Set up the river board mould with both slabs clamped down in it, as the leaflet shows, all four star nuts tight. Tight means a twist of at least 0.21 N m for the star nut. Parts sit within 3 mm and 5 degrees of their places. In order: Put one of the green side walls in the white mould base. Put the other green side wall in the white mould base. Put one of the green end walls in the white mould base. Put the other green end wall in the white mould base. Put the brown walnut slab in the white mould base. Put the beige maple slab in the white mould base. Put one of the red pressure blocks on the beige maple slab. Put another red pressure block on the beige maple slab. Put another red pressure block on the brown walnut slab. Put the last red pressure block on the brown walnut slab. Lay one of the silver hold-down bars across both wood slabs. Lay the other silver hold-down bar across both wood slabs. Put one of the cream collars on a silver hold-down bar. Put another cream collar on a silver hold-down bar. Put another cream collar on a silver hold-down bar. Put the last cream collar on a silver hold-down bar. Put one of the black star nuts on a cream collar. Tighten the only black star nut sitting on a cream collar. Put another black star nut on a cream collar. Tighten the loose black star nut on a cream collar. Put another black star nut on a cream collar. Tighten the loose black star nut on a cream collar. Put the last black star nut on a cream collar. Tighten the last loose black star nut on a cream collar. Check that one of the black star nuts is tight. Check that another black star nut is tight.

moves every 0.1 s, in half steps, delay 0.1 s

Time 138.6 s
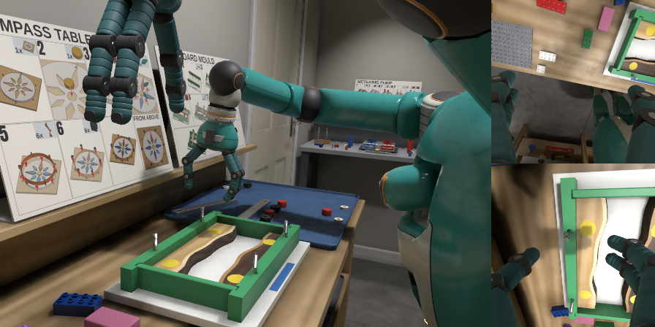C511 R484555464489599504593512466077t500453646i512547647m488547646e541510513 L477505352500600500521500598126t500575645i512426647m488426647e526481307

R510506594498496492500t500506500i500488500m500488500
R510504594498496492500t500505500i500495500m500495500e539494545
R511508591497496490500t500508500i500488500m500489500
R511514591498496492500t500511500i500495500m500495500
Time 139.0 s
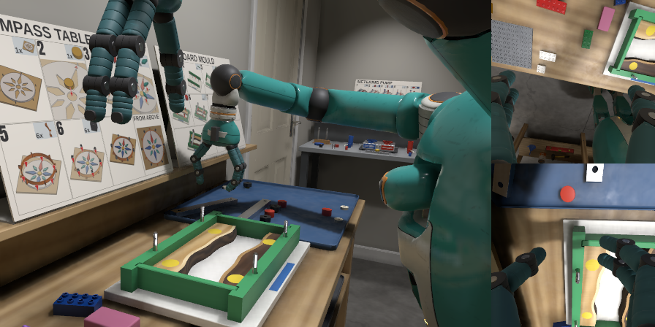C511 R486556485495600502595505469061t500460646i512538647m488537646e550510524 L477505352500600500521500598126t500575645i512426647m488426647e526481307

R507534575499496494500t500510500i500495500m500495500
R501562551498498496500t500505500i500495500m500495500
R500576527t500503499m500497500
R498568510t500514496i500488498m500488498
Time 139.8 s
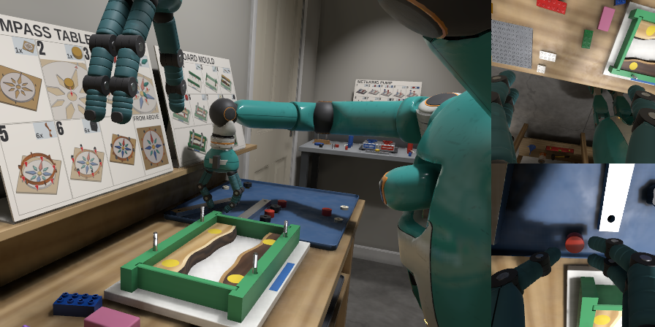C511 R488576500499600500596501471028t500479644i512524646m488523645e556519530 L477505352500600500521500598126t500575645i512426647m488426647e526481307

Rt500492502
hold
hold
R500502500
R498506501m500499500
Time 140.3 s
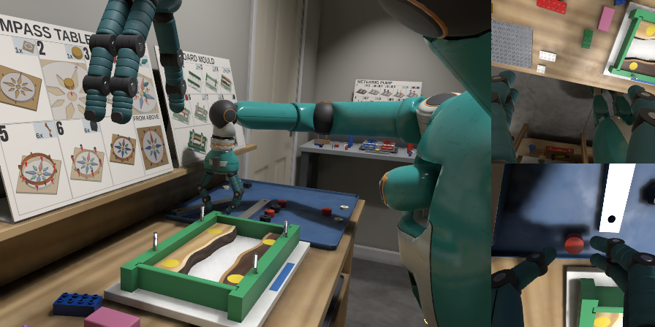C511 R488576500499600500596500471039t500472645i512527647m488528646e556519530 L477505352500600500521500598126t500575645i512426647m488426647e526481307

R499514498
R497518495t500501500i500499500m500499500
R497520495
R498520496
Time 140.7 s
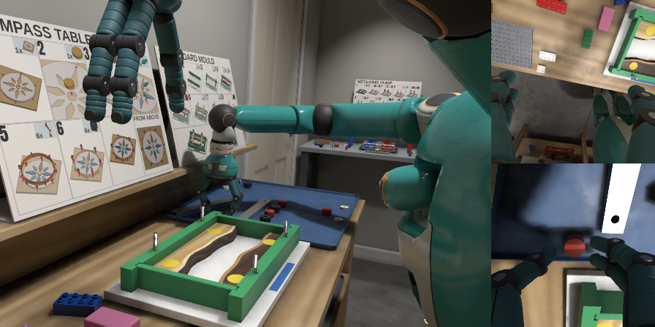C511 R487580499500600500596500471039t500472645i512527647m488527646e556521530 L477505352500600500521500598126t500575645i512426647m488426647e526481307

R498520496502500499500t500504499i500497499m500497499
R499520498t500501500i500499500m500499500
R499516498
R499508498
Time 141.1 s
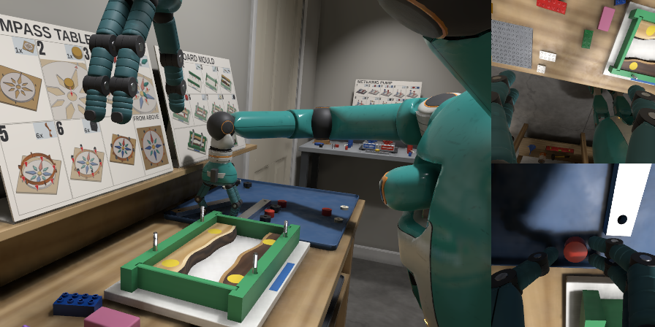C511 R487584499500600501596500471035t500474645i512526646m488526646e555523529 L477505352500600500521500598126t500575645i512426647m488426647e526481307

Rt500499500
hold
Rt500505500i500495500m500496500
Rt500505500
Ri500495500m500495500
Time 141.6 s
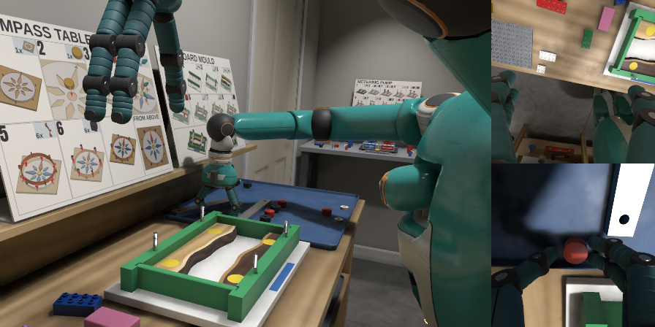C511 R487585498500600500596500471033t500475645i512524647m488525646e555523529 L477505352500600500521500598126t500575645i512426647m488426647e526481307

Rt500505500i500495500m500496500
Rt500504500i500495500m500496500
Rt500504500i500495500m500496500
Rt500499500i500499500m500496500
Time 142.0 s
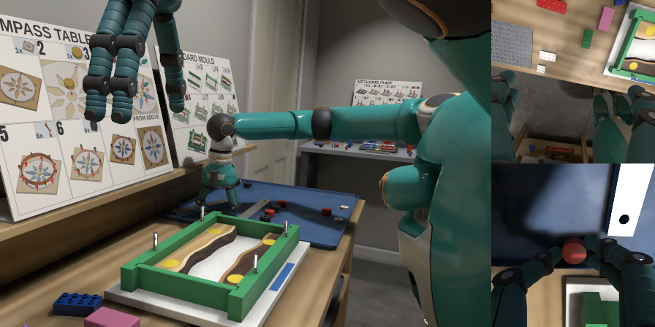C511 R487584498500600500596500471023t500480646i512520647m488520646e555523529 L477505352500600500521500598126t500575645i512426647m488426647e526481307

Rt500499500m500496500
Ri500500499m500496500
Rm500495500
Rt500501500i500498500m500500499
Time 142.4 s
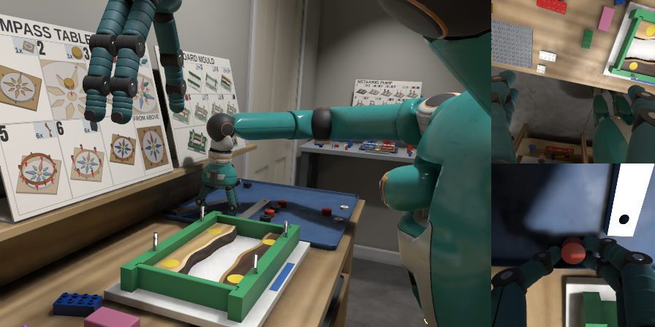C511 R487584498500600500596500471023t500478646i512519647m488516647e555523529 L477505352500600500521500598126t500575645i512426647m488426647e526481307

Rt500506498i500495499m500498499
Rt500509497i500493498m500496498
R500498500
R500494500t500509497i500492497m500494498
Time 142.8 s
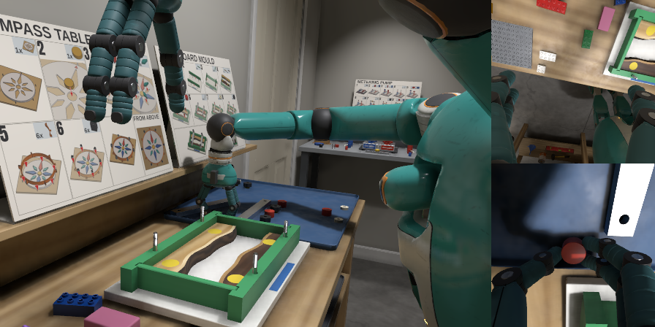C511 R487584498500600500596500471020t500480645i512518647m488516646e555523529 L477505352500600500521500598126t500575645i512426647m488426647e526481307

R500482500499502498500t500510497i500491497m500493498e498484501
R500470500499506498500
R500458500500508500500
R504446498500508500500
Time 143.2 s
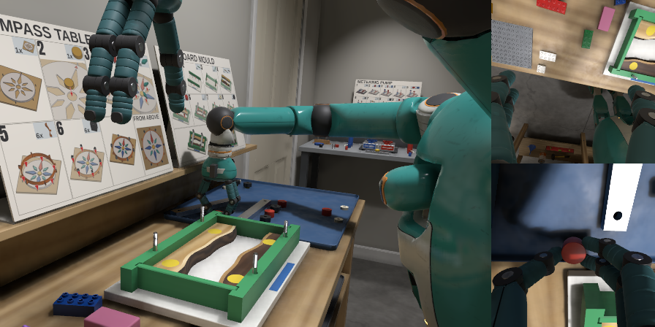C511 R487579498501600500595499468019t500481645i512518646m488515646e555521529 L477505352500600500521500598126t500575645i512426647m488426647e526481307

R503442492500514500500
R503444483500522500500
R505456475499528498500
R505472470500530500500
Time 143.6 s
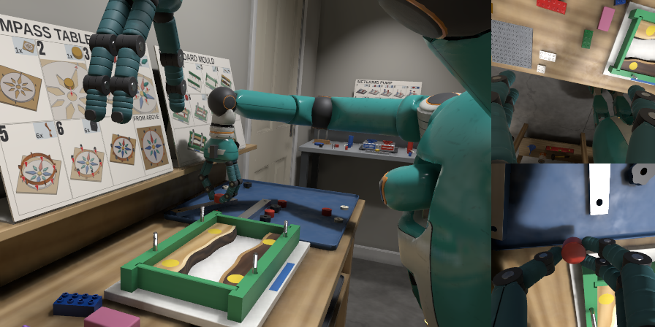C511 R488567496500600500590500456019t500481645i512518646m488515646e554516529 L477505352500600500521500598126t500575645i512426647m488426647e526481307

R503482467500532500500
R502484465500532500500
R502486465499532498500
R503486467499532498500
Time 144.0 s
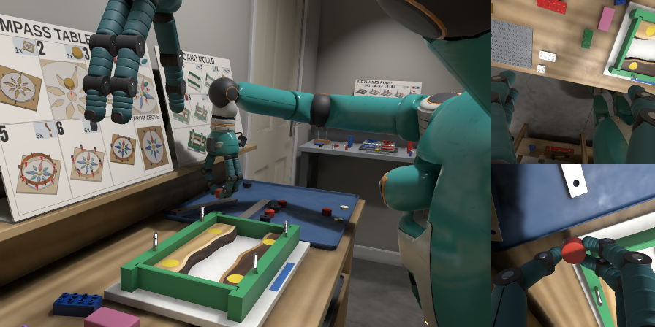C511 R488563488500600500576500436019t500481645i512518646m488515646e552514527 L477505352500600500521500598126t500575645i512426647m488426647e526481307

R503486467500532500500
R503486467500532500500
R503486467500532500500e489488488
R501488468500532500500
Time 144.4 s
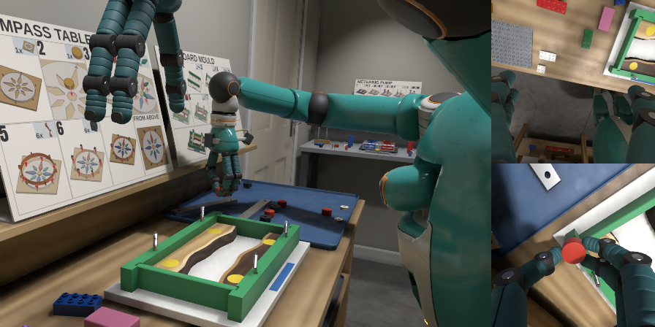C511 R489560481501600500558499419019t500481645i512518646m488515646e550513524 L477505352500600500521500598126t500575645i512426647m488426647e526481307

R501492466500532500500
R501496466500532500500
R500496469500532500500
R498500470500532500500
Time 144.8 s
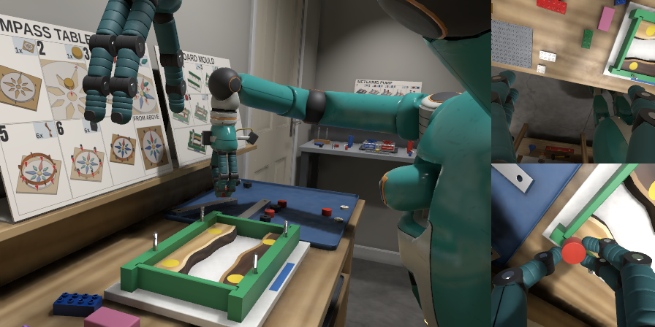C511 R489558474500600500536500407019t500481645i512518646m488515646e547512521 L477505352500600500521500598126t500575645i512426647m488426647e526481307

R496502471500534500500
R495506473500532500500
R495508473500532500500
R496510471500532500500
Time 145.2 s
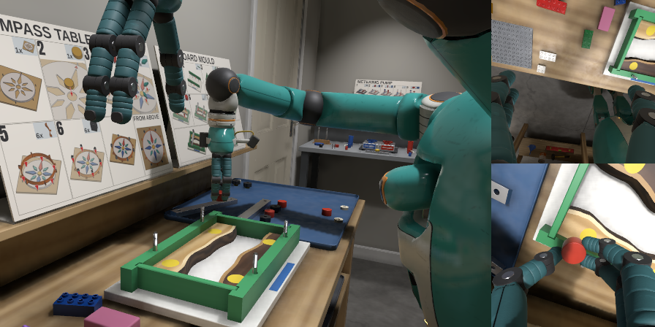C511 R489559467500600500512500401019t500481645i512518646m488515646e544512517 L477505352500600500521500598126t500575645i512426647m488426647e526481307

R497520472500530500500
R497536477500526500500
R499544485500518500500
R501542493
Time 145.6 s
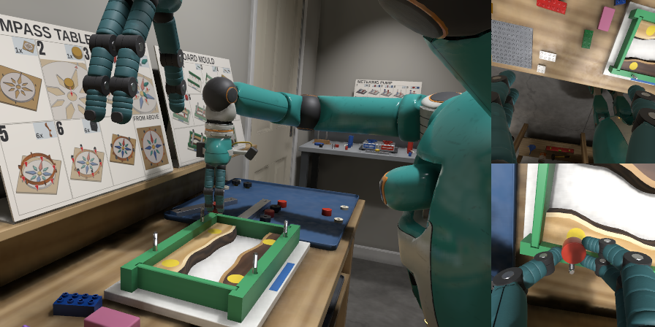C511 R488565462501600500490500400019t500481645i512518646m488515646e541515513 L477505352500600500521500598126t500575645i512426647m488426647e526481307

R502534499498502501500
R501524502
R500512500
R500504500
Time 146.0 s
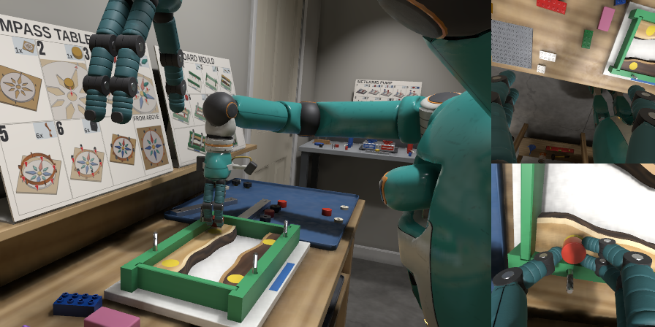C511 R488572461500600499488499401019t500481645i512518646m488515646e542519513 L477505352500600500521500598126t500575645i512426647m488426647e526481307

hold
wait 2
R499502498
R497506499
R496508500
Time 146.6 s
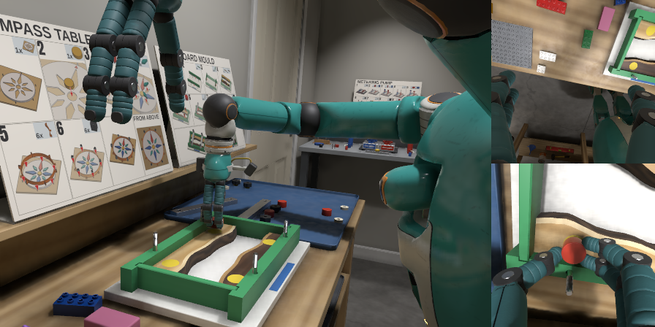C511 R488572461500600499488499401019t500481645i512518646m488515646e542520513 L477505352500600500521500598126t500575645i512426647m488426647e526481307

R496506500
R497506499e498494496
R500506500
R500504500
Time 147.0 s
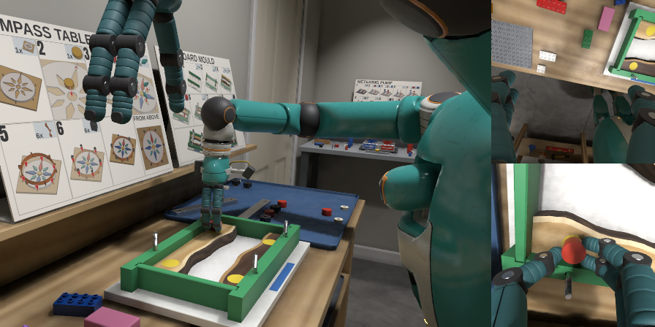C511 R487574461500600499488499401019t500481645i512518646m488515646e541520512 L477505352500600500521500598126t500575645i512426647m488426647e526481307

R500506500
R500504500
R500504500
R500504500
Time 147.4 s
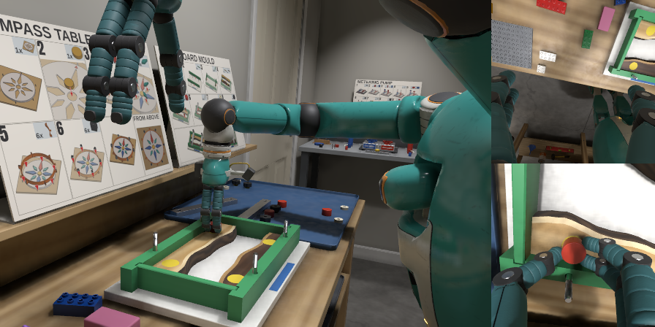C511 R487575461500600499488499401019t500481645i512518646m488515646e542520513 L477505352500600500521500598126t500575645i512426647m488426647e526481307

R500504500
hold
R500500500i500490497
Rt500511496i500489496m500493497
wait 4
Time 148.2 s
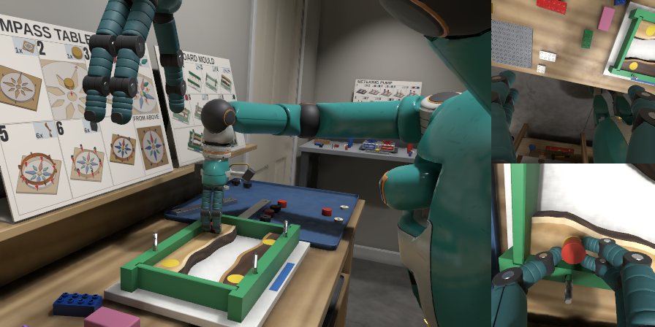C511 R487575461500600499488499401019t500481645i512518646m488515646e542520513 L477505352500600500521500598126t500575645i512426647m488426647e526481307

Rt500508497i500492497m500495498
Rt500503499i500497499m500498499
Rt500499500i500501500m500501500
Rt500498500i500502500m500502500
Rt500497500i500503500m500503500
Rt500496500i500504500m500504500
Rt500494500i500506500m500509500
Rt500496500m500508501
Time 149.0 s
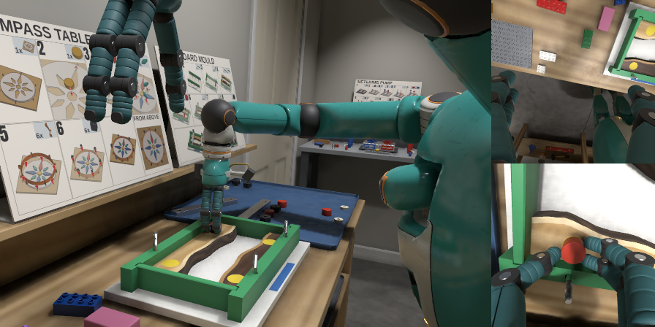C511 R487575461500600499488499401026t500477645i512521646m488518646e542520513 L477505352500600500521500598126t500575645i512426647m488426647e526481307

hold
hold
hold
hold
R500492500
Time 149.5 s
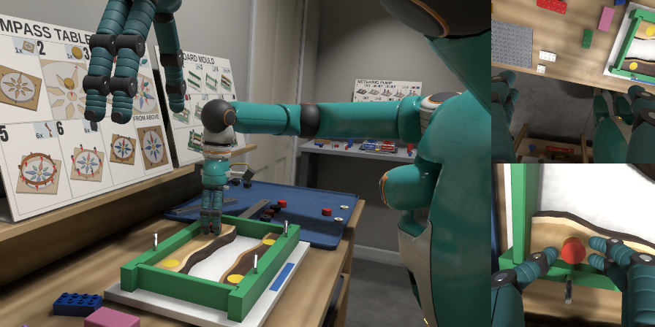C511 R487575461500600499488499401036t500473645i512526646m488525647e542520513 L477505352500600500521500598126t500575645i512426647m488426647e526481307

R499480498
R499464498
R501452502502500499500
R508440512502496499500
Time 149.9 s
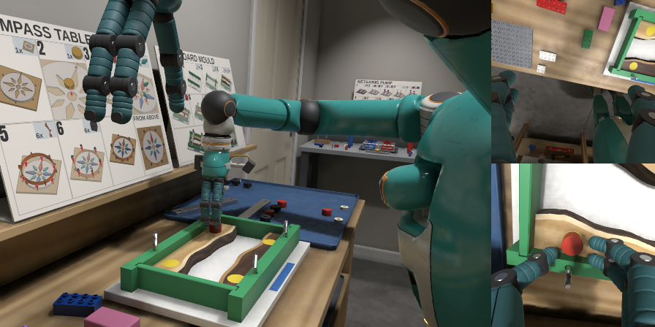C511 R487569461500600499488499401036t500473645i512526646m488525647e541518512 L477505352500600500521500598126t500575645i512426647m488426647e526481307

R515436526500490500500
R530458550500484500500
R542488568502478499500m500501500
R545502576500474500500
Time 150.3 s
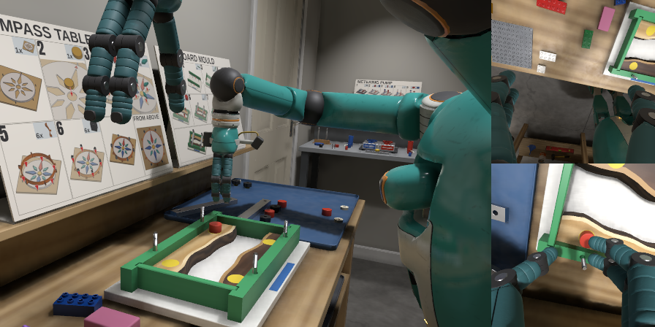C511 R492558469500600500497500400036t500473645i512526646m488525647e545512518 L477505351500600500521500598126t500575645i512426647m488426647e526481307

R545504578500474500500
R545502576500474500500e561490558
R545502576499474498500
R545502576501474497500
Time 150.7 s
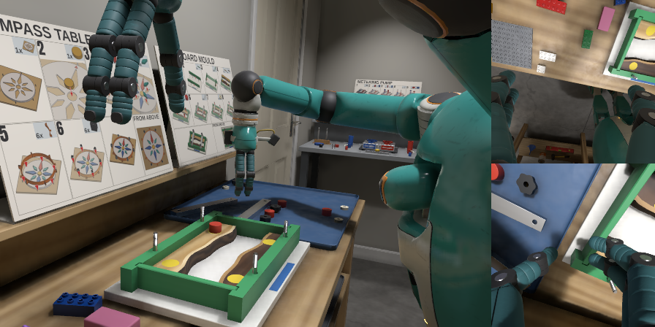C511 R502559486499600500518500402036t500473645i512526646m488526647e558512532 L477505352500600500521500598126t500575645i512426647m488426647e526481307

R545502578502474499500t500499500i500501500m500501500
R541504580500474500500
R542504582499474498500
R542504577500474500500
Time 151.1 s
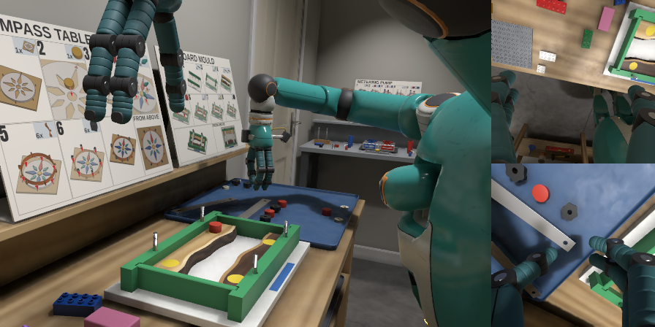C511 R512560504500600500537500407037t500472645i512527646m488527647e573510542 L477505352500600500521500598126t500575645i512426647m488426647e526481307

R543512575500474500500
R537534560502478499500
R527554544502484499500
R515560524e521506505
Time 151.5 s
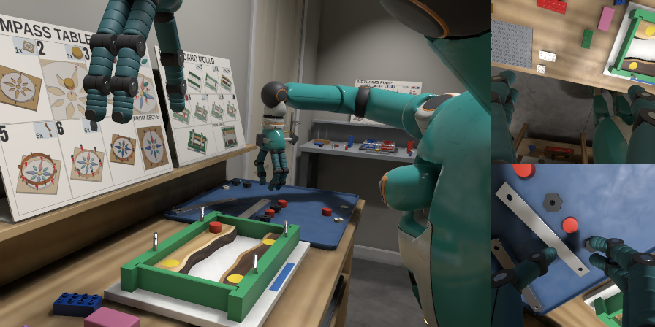C511 R521565518500600500553500415038t500472645i512527647m488527647e588507547 L477505352500600500521500598126t500575645i512426647m488426647e526481307

R504554507500498500500
R500538500
R500524500
R500510500
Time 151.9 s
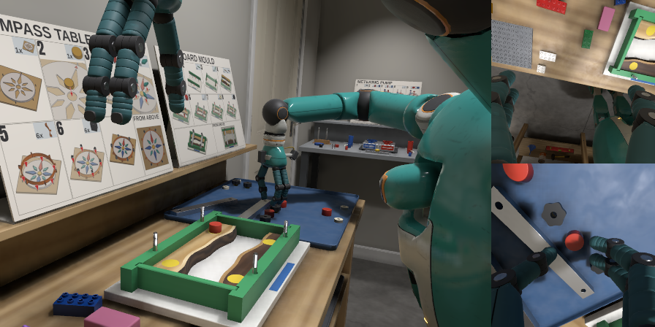C511 R522575520500600500555500417038t500472645i512527647m488527647e591509548 L477505352500600500521500598126t500575645i512426647m488426647e526481307

hold
hold
hold
R500504500
R500508500
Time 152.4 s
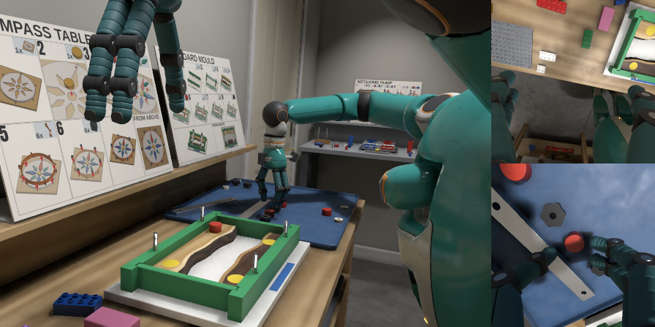C511 R522576520500600500555500417038t500472645i512527647m488527647e591510548 L477505352500600500521500598126t500575645i512426647m488426647e526480307

R500516500
R498522501t500501500i500499500m500499500
R498526501
R500526500
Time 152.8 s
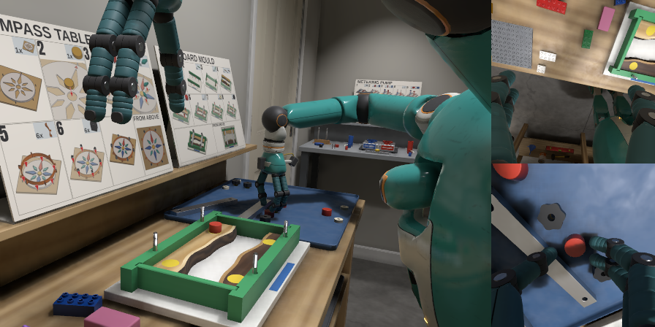C511 R522580521500600500555500416037t500473645i512527647m488527647e590511548 L477505352500600500521500598126t500575645i512426647m488426647e526480307

R500520500
R499510498
R499504498t500499500
R500502500
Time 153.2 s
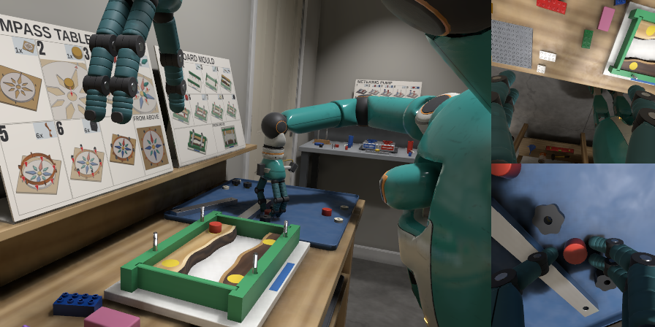C511 R522584520500600500555500416036t500473645i512526646m488526647e590513548 L477505352500600500521500598126t500575645i512426647m488426647e526480307

hold
Rt500504500i500496500m500495500
Ri500495500
Rt500504500m500495500
Rt500505500i500495500m500495500
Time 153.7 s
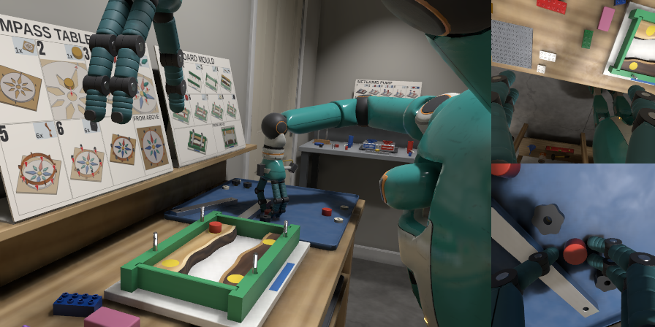C511 R522584520500600500555500417031t500476645i512523646m488523647e590513548 L477505352500600500521500598126t500575645i512426647m488426647e526480307

Ri500495500m500495500
Rt500504500i500495500m500495500
Rt500502500i500495500m500495500
Ri500499499m500498499
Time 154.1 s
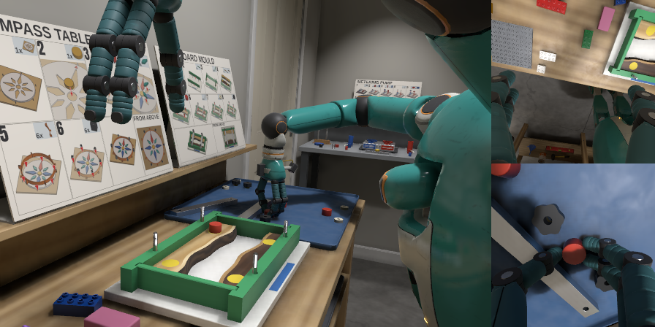C511 R522584520500600500555500416022t500480646i512518647m488518647e590513548 L477505352500600500521500598126t500575645i512426647m488426647e526480307

Rt500508497i500495498m500494498
Rt500514494i500491496m500490496
Rt500516494i500490497m500489496
Ri500489497m500488496
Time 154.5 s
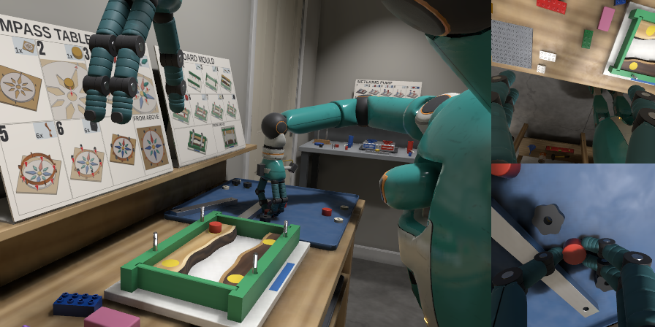C511 R522584521500600500555500416019t500481645i512517646m488517647e590513548 L477505352500600500521500598126t500575645i512426647m488426647e526480307

hold
Ri500489496
hold
R500498500
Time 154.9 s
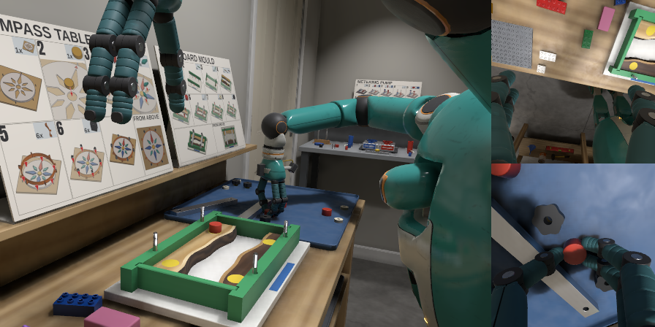C511 R522584520500600500555500416019t500482645i512517646m488517647e590513548 L477505352500600500521500598126t500575645i512426647m488426647e526480307

R502492499
R502482499500502500500
R502466499498504501500
R500450500497506499500
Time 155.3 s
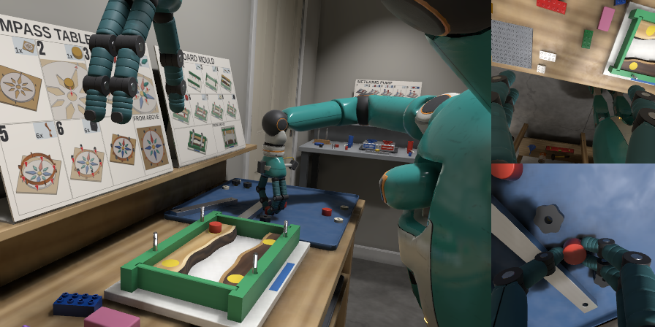C511 R522581520500600500554500416019t500482645i512517646m488517647e590513548 L477505352500600500521500598126t500575645i512426647m488426647e526480307

R500430500499506498500
R496416497500508500500
R490418485500510500500
R483426471500512500500
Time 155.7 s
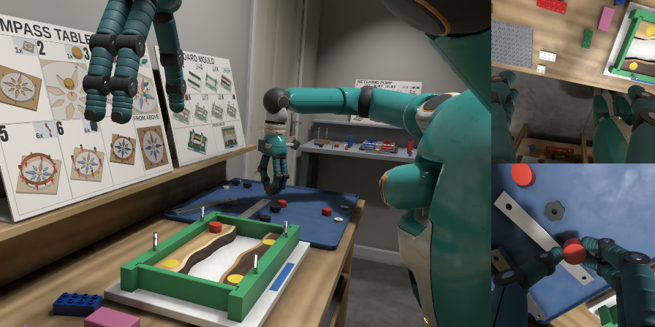C511 R521565520500600499549500413019t500482645i512517646m488517647e591507548 L477505352500600500521500598126t500575645i512426647m488426647e526480307

R474454444499514498500e450494485
R465480423499516498500
R462496416500514500500
R460498417500514500500
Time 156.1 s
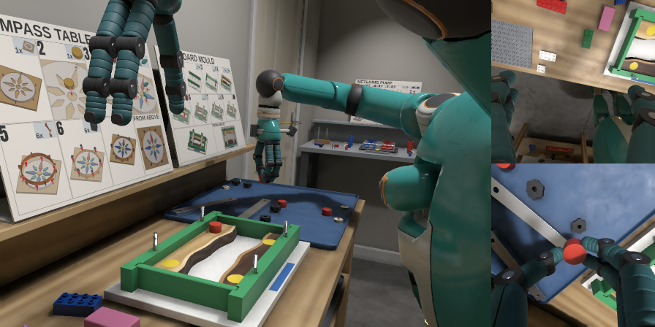C511 R515556506500600499540499408019t500482645i512517646m488517647e581506545 L476505352500600500521500598126t500575645i512426647m488426647e526481307

R460500417500514500500
R459500420500514500500
R458500418500514500500
R458500418500514500500
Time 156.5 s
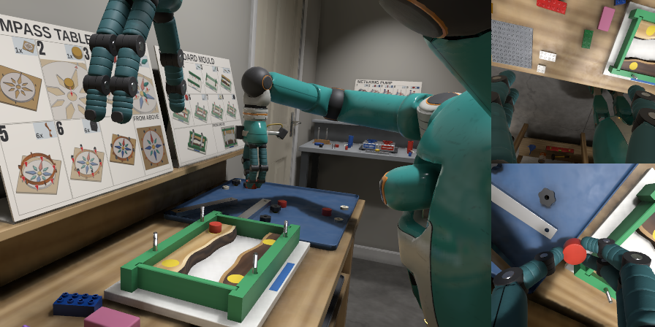C511 R506556488500600499529499404019t500482645i512517646m488517647e565510537 L477505352500600500521500598126t500575645i512426647m488426647e526481307

R458498418498514501500
R459496420498514501500e443496441
R462494421501514502500
R462496421501514502500
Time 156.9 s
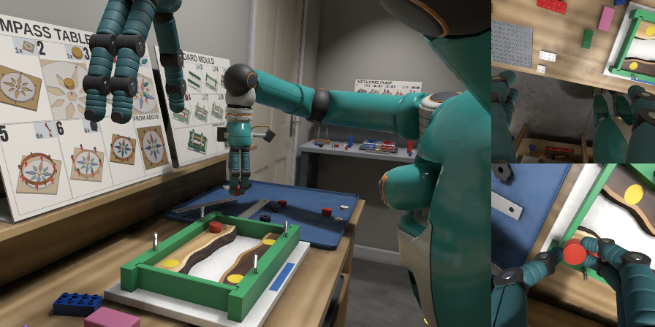C511 R497555470500600499519499402019t500482645i512517646m488517647e550511524 L477505352500600500521500598126t500575645i512426647m488426647e526481307

R461504419500514500500
R457506416500514500500
R458506418498514501500
R458504418498514501500
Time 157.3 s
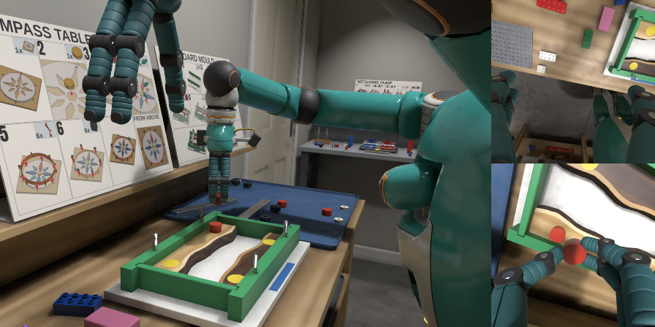C511 R488556452501600499508499400019t500482645i512517646m488517647e539511508 L476505352500600500521500598126t500575645i512426647m488426647e526480307

R457502421501514502500
R456504419501514502500
R459504420499514503500
R460506422499514503500
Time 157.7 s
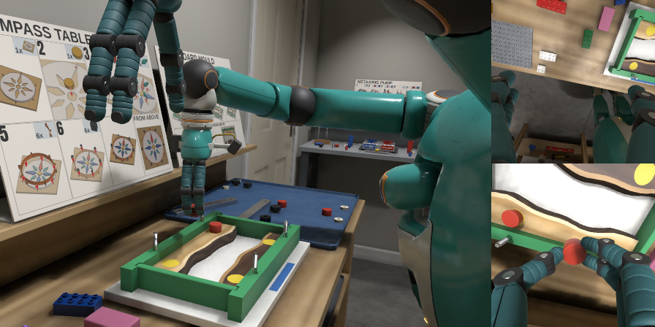C511 R478557434501600499497499400019t500482645i512517646m488517647e531510488 L477505352500600500521500598126t500575645i512426647m488426647e526480307

R464524431500512500500
R471544443500510500500
R483554466
R493552490e499520494
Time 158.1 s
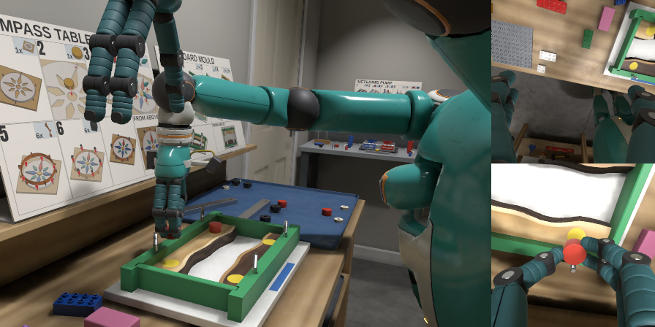C511 R471564419501600499488499401019t500482645i512517646m488517647e529511468 L477505351500600500521500598126t500575645i512426647m488426647e526480307

R498540501
R501522502
R500508500
hold
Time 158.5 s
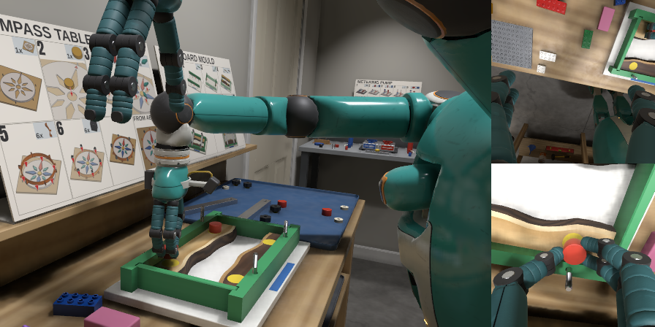C511 R471571419500600499488499401019t500482645i512517646m488517647e529515467 L477505352500600500521500598126t500575645i512426647m488426647e526481307

hold
hold
hold
R501504502
R501506502
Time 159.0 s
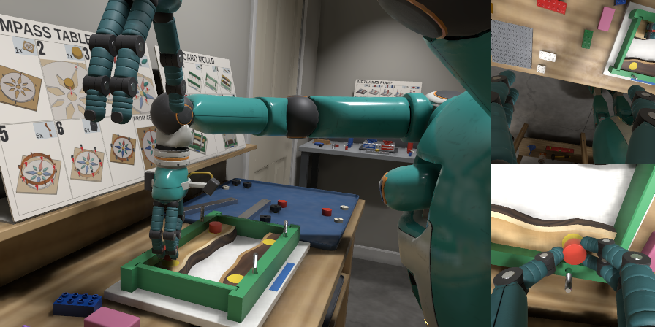C511 R471571419500600499488499401019t500482645i512517646m488517647e529515467 L477505352500600500521500598126t500575645i512426647m488426647e526481307

R501508502
R503506501
R503504501
R501504502
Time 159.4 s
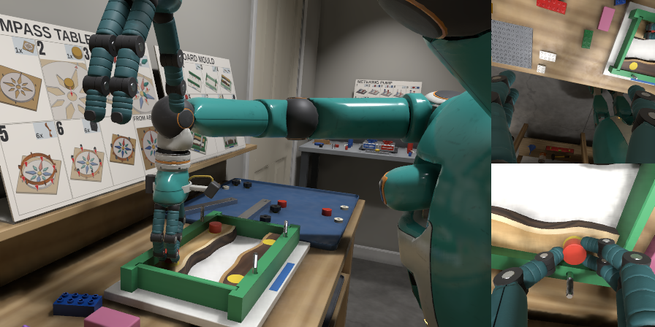C511 R471573420500600499488499401019t500482645i512517646m488517647e529516468 L477505352500600500521500598126t500575645i512426647m488426647e526481307

R500504500
R500504500
R500504500
R500504500
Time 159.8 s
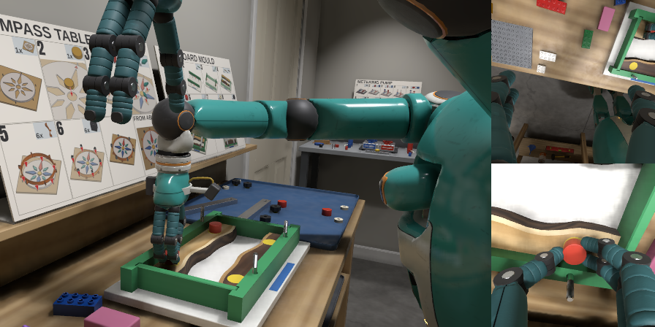C511 R471574420500600499488499401019t500482645i512517646m488517647e529517468 L477505352500600500521500598126t500575645i512426647m488426647e526481307

R500504500
R500506500
hold
R500500500
